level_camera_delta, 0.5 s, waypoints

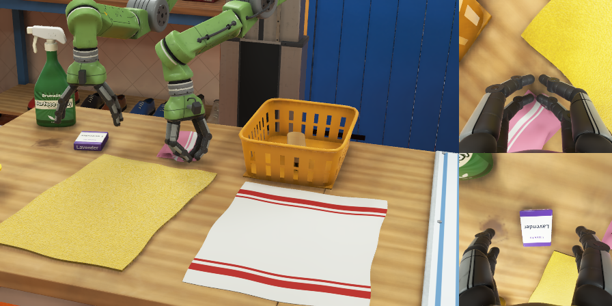R -337 613 1711, 0 100 0, 100 0 -6, 126, tips 18 -74 146, 18 74 146, -18 74 146, -18 -74 146. L -76 665 1606, 16 97 -17, -90 7 -44, 5, tips 19 12 145, 18 -9 144, -18 -9 144, -18 10 144. Camera 685, 1 38 93, 100 -3 0

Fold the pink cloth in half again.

R500500500500500500500t500500500i500499500m500500500r500501500 L500503499500500500512t500504502i500492503m500493503r500511504
